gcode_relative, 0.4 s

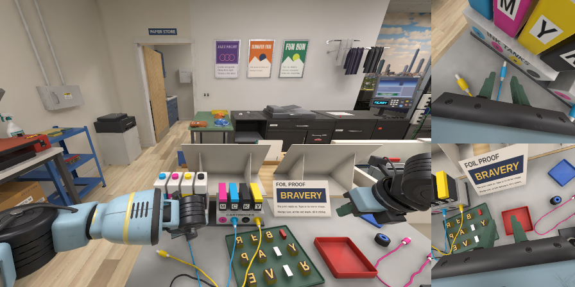R 491 -367 204, 50 0 -86, 0 -100 0, 32. L 563 105 44, 46 21 -87, 41 -91 0, 33. Base. Head 0 22. Camera 170 0 538, 93 0 -38, 0 -100 0

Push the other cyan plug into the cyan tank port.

T2 G91 G1 X9.9 Y5.7 Z-24.0 A-0.5 B0.0 C0.5 S32.9
